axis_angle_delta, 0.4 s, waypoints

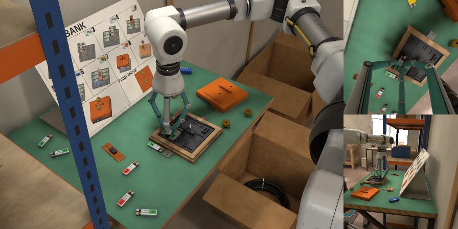R 493 -184 882, 0 0 -100, -100 9 0, 12, tips 0 -17 199, 7 8 198, -6 8 197. Camera 94 429 1582, 40 -63 -66, -85 -53 -1

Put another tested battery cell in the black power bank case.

position: 0.0 -0.1 -0.1; rotation: 0.08 0.92 0.37 0.1; gripper: 3.2; thumb: 0.0 -0.6 0.1; index: 1.2 0.3 0.2; middle: -1.3 0.3 0.2
